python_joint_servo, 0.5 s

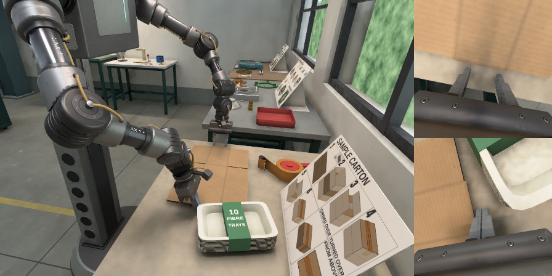R joints 38 34 -82 80 -32 -43 -74, 493 -251 20, 34 0 -94, 1 -100 0, 0. L joints 63 20 -122 63 -38 -2 -132, 496 229 13, -1 -10 -99, -100 -2 1, 49. Torso joints 930. Base. Camera 629 -845 589, -16 88 -45, 98 19 2
right.servo_j([0.671, 0.591, -1.435, 1.390, -0.559, -0.757, -1.295])
right.gripper.move(0.000)
left.servo_j([1.091, 0.350, -2.136, 1.092, -0.660, -0.031, -2.298])
left.gripper.move(0.049)
torso.move(0.930)
base.move(0.000, 0.000, 0.000)

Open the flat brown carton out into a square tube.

right.servo_j([0.672, 0.556, -1.431, 1.387, -0.572, -0.786, -1.278])
right.gripper.move(0.005)
left.servo_j([1.088, 0.338, -2.135, 1.085, -0.660, -0.033, -2.292])
